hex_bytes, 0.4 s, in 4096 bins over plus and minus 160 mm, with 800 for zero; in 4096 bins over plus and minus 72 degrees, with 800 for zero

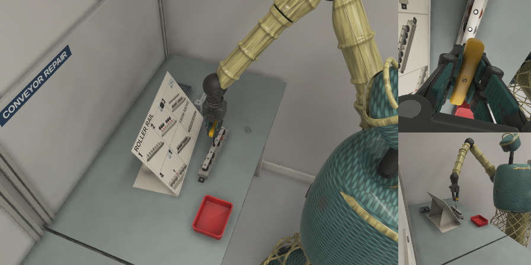R 34 1099 891, -1 100 -3, 93 -1 -36, 16. Base. Camera 2128, -2 78 62, 100 2 0

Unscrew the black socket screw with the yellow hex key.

8027FF83A800800800FED800800800
